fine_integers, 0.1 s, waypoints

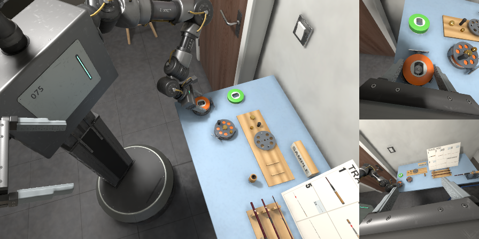R 366 -159 630, 54 61 -58, 75 -66 -1, 110. L 348 375 45, 51 39 -76, 61 -79 0, 78. Base. Camera 643 -173 999, -31 39 -87, 87 49 -9
36579,-15934,62967,-22819,-10216,-11671,11000,34764,37490,4550,-26107,-8948,-9537,7808,0,0,0

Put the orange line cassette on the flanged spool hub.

36575,-15987,62939,-22819,-10214,-11668,11000,34774,37493,3838,-26138,-8867,-9534,6857,2,0,-1
